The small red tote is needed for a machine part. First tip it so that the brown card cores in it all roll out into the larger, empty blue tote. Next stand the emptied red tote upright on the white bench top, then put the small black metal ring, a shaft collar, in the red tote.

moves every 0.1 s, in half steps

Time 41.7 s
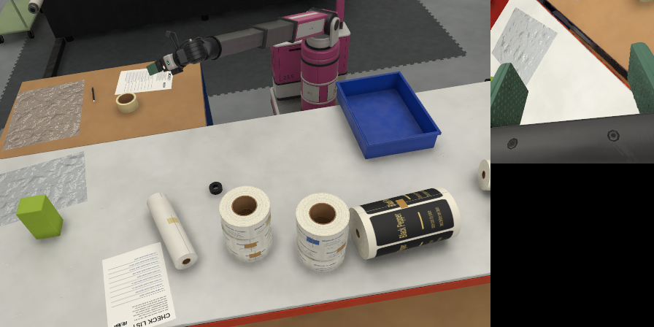C546 R392733603413544521540541582094e447720612

R503498500
R513510507500496497500
R531530518499492493500
R549550528497486489500
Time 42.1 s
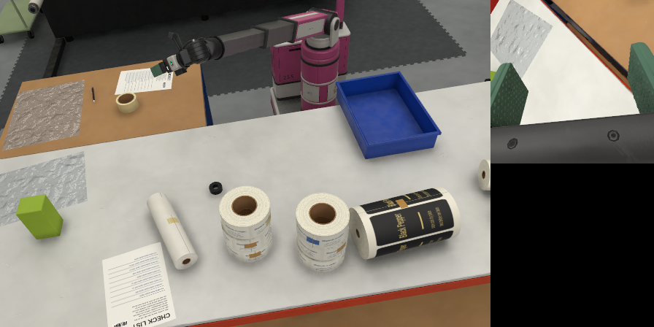C546 R396737605413547518538540583094e450722615

R563564534496482484500
R571574540498482483500
R573578541499482484500
R574578540500482486500
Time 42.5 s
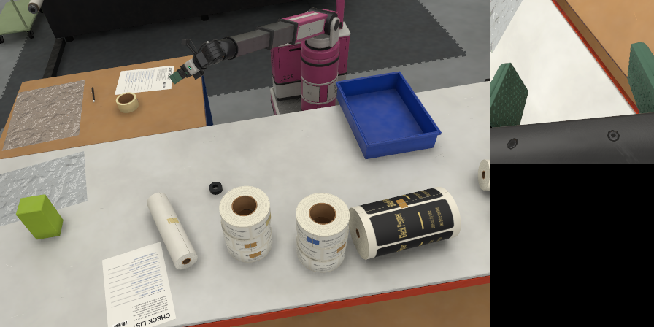C546 R410753614418557505531537588094e462732629

R576578541500484489500
R576578541502486490500
R576578541503486492500
R576576538503486494500
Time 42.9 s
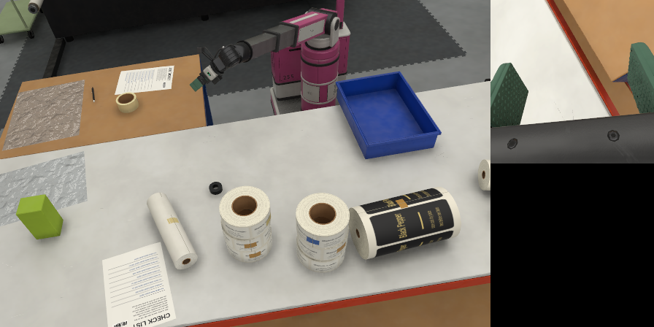C546 R424768621421561498525534591094e475746643

R577578540503486494500
R576578538504486496500
R576576538504486499500
R576576538504488499500
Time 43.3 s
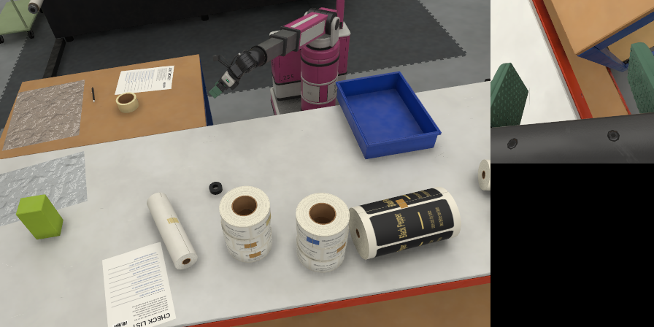C546 R442788631423563491514531594094e490761655

R576576538504488499500
R577578534506486500500
R576578533506486500500
R576578533506486500500
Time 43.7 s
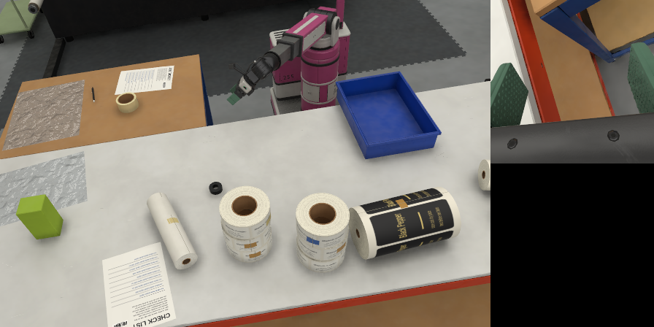C546 R458805639424563486505527596094e504776666

R577578528506486500500
R577580526506484500500
R577580523504484499500
R579580521504484499500
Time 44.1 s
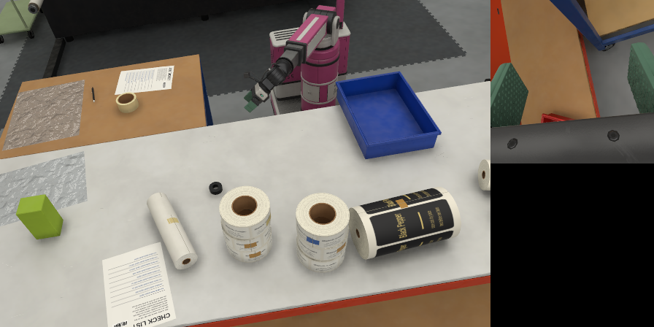C546 R472820644425564481495524597094e519791676

R579582516504482502500
R579582510504480502500
R581582506506480500500
R579582502506478500500
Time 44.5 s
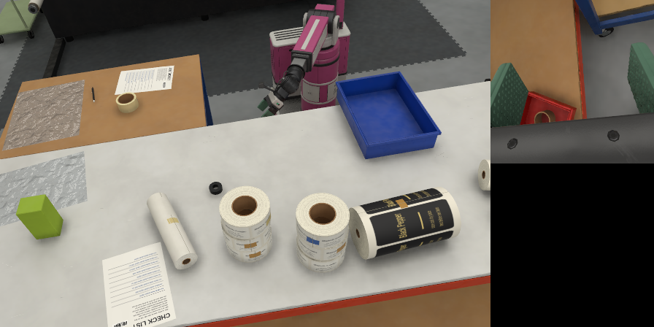C546 R491840647428563472480520596094e533807683

R581582495504478502500
R581582489504476502500
R580580485504476502460
R580580479503474500460
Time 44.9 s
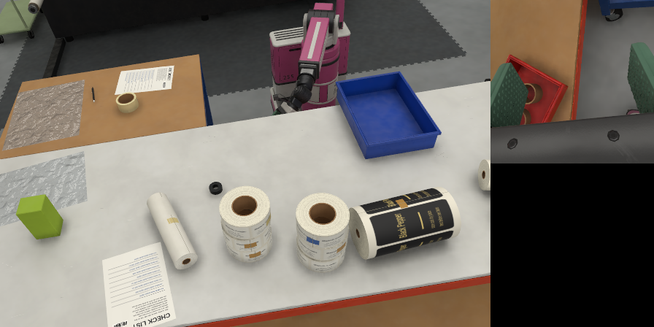C546 R508858645432563462463516591089e546822687

R580578473503474500460
R580576468504474502479
R580576462504472502500
R582574455503470503500
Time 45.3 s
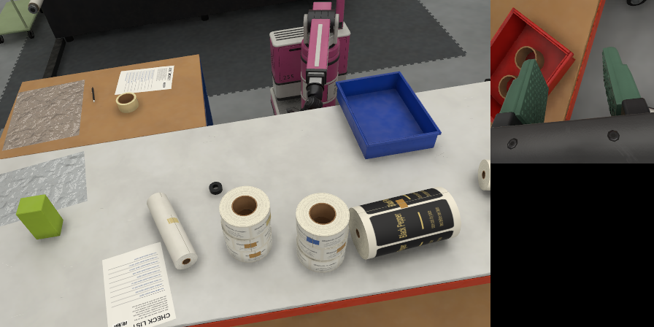C546 R525875638440562450445513583052e557836686

R582570452503470503500
R582568447504468504500
R580566442506468503500
R582562438506466503500
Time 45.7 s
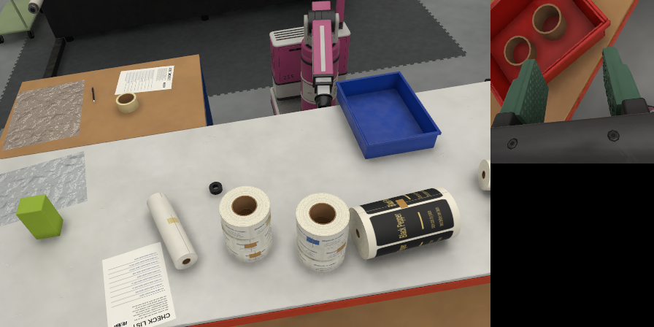C546 R543890627450562440428509568052e567849681

R581556434506464503500
R581552428506462503500
R579548424507462502500
R579544424508462503500
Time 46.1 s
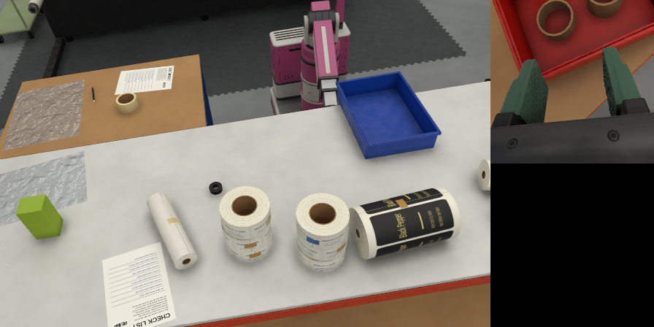C546 R561901612466564431412504547052e576859671

R575540425507462504500
R565534432506466503500
R552526445504474502500
R533514463501482501500
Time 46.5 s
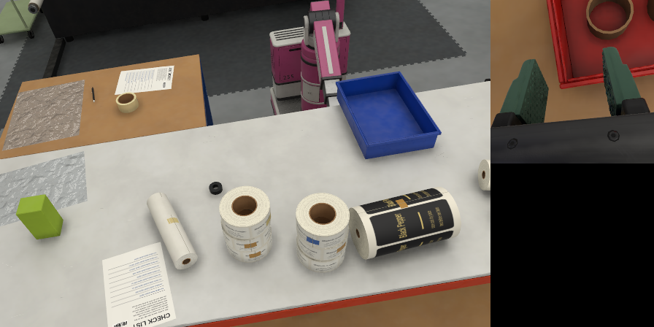C546 R573907601479566428404500528052e581865659

R514504483
hold
R500498500
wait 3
R499498499
hold
hold
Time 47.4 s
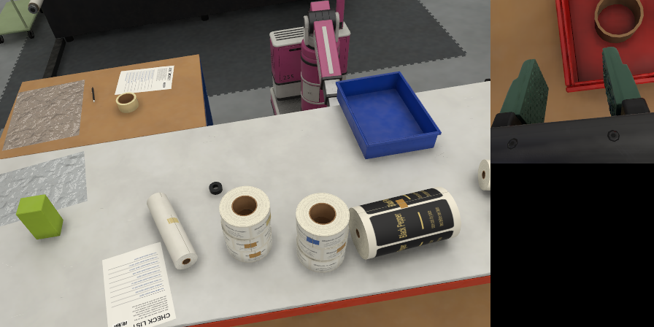C546 R574908599481566427403500525052e582866657

R499500496
R498506474
R495514449
R493522429
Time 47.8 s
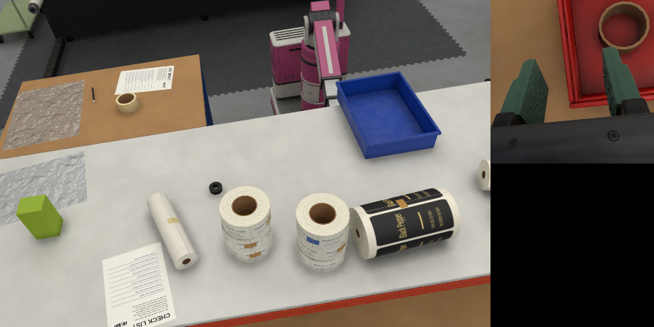C546 R574910592481566427403500525052e581868652

R490526421
R490528421
R493532429
R494538450
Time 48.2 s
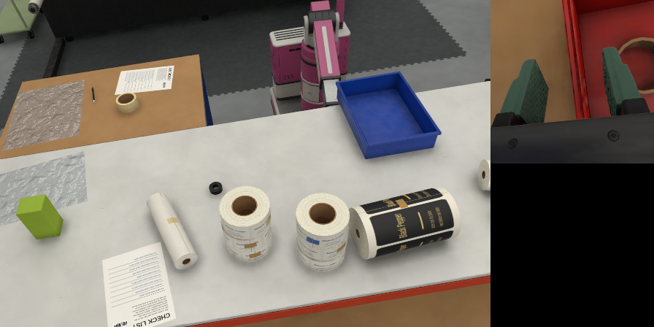C546 R572917576482566427403500525052e580874636

R494542470
R495536483
R496528490
R499514496
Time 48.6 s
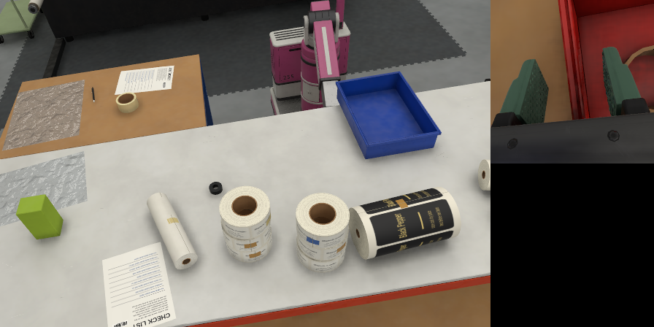C546 R571925572481566427403500525052e579881631

hold
hold
hold
R500498500500500500460
R500498500500500500460
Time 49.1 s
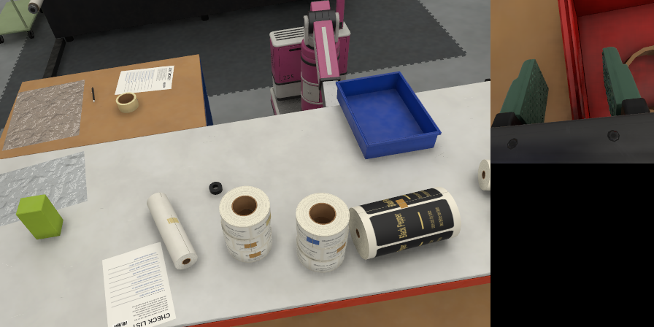C546 R571925572481566427403500525037e579882631

R500498500500500500460
R500500500500500500478
hold
hold
